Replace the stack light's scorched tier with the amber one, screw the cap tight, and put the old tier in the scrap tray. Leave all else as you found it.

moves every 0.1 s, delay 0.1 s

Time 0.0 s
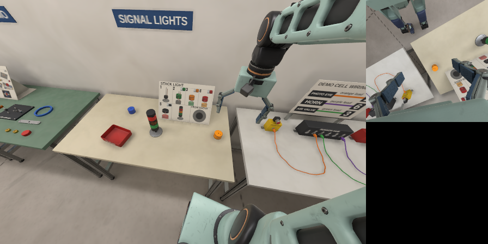C548 R556587337500600501408500539138e542499252

hold
B500501501
B499504503
B498509505
B497514507
B497518510
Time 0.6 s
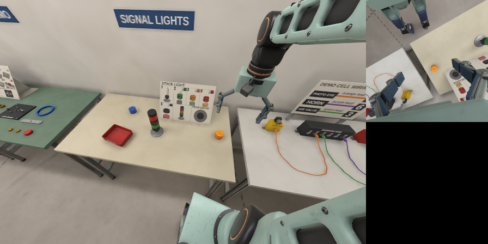C548 R556587337500600501408500539138e542499252

B496522513
B495526515
B494529517
B494531518
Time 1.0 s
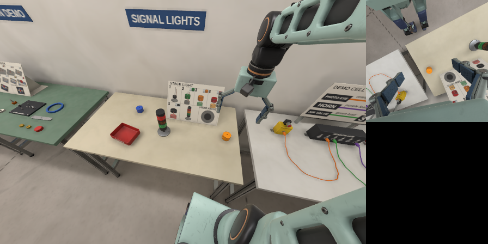C548 R556587337500600501408500539138e542499252

B494534520
B493536521
B492537522
B492538522
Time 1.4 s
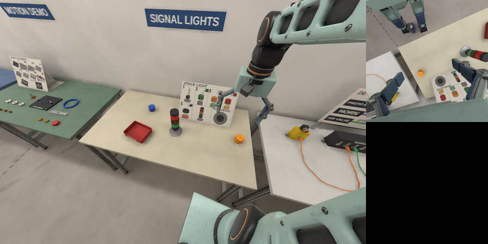C548 R556587337500600500408500539138e542499252

B493538522
B493537521
B493536521
B493535520
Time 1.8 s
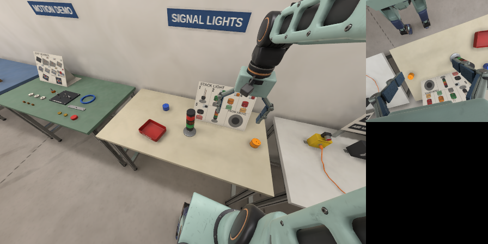C548 R556587337500600500408500539138e542499252

B493533519
B494530518
B495527516
B495524514
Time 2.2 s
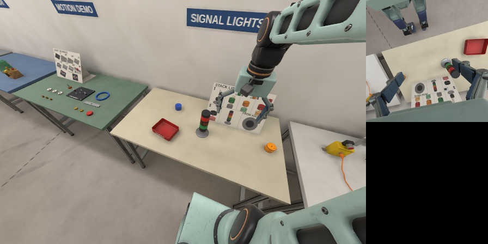C548 R556587337500600500408500539138e542499252

B496520512
B497516510
B498512507
B499508504
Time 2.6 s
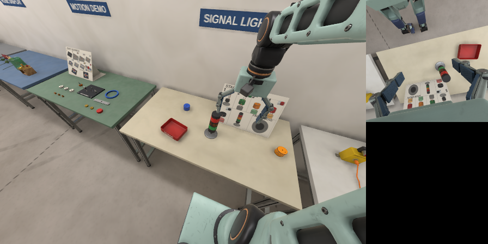C548 R556587337500600500408500539138e542499252

hold
hold
hold
R501505509
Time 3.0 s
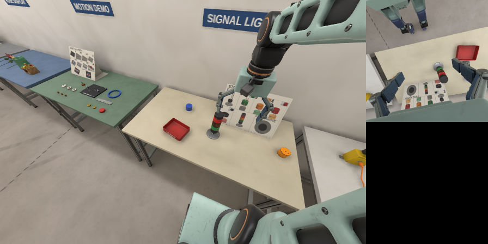C548 R556587337500600500408500539138e542499252

R501511520500501500500
R502518533500502500500
R502524542500504500500
R502527547500505500500
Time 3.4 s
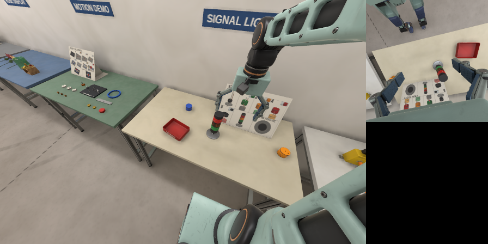C548 R557591345500600500409500541138e548500261

R503529551501505500500
R503528552501505500500
R503528551501505500500
R503528549501505500500
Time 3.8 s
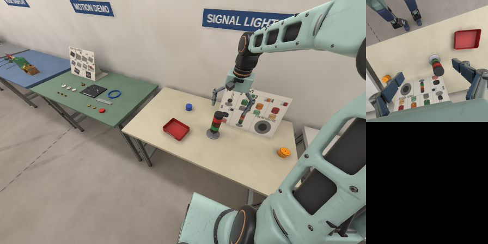C548 R558603366500600499412500547138e560508283

R503526545501504500500
R503520536502503499500
R502514526
R501506513
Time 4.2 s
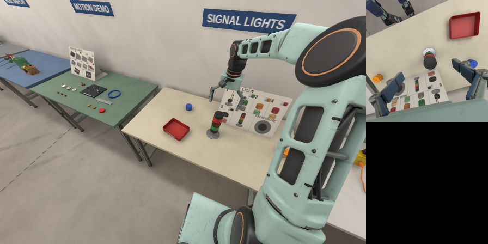C548 R560614385500600499415501553138e564520301

R500501504501500500500
hold
hold
hold
